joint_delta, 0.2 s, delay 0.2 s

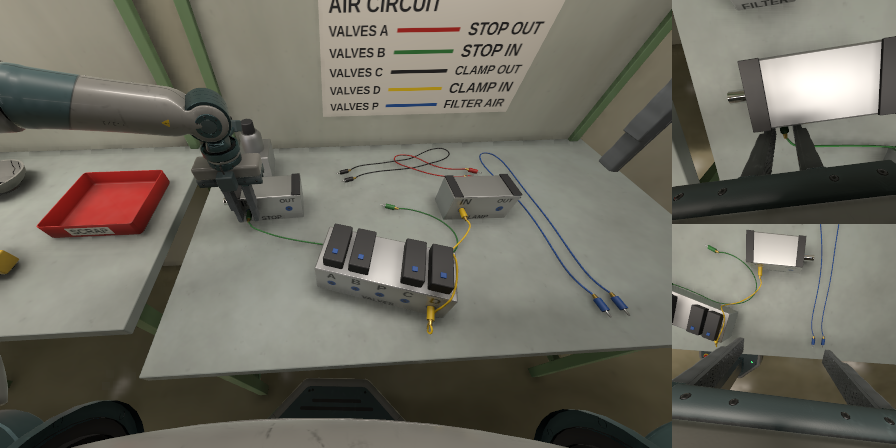R joints 133 72 -95 117 -60 115 -128, 404 -421 1124, 0 0 -100, 0 -100 0, 128. L joints 108 44 -116 116 -84 73 -105, 543 227 846, 0 0 -100, 12 -99 0, 27. Torso joints 600. Base. Camera 132 0 1320, 63 1 -77, 2 -100 0

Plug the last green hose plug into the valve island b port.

R500500500499500500500500 L508501501503508505501503 B500500500
